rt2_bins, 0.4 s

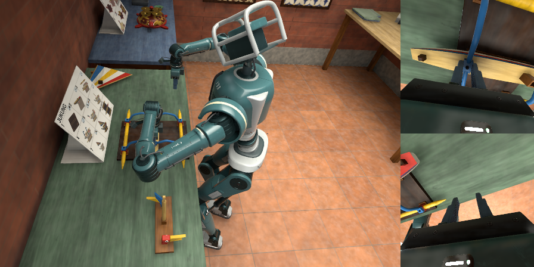R 429 -231 139, 0 -1 -100, 31 -95 1, 40. L 359 186 93, -1 0 -100, 43 -90 0, 19. Base. Camera -71 985 1062, 18 -69 -70, -94 -34 9

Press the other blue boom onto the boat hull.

0 128 128 128 128 128 128 163 128 127 127 128 128 128 255 128 128 128
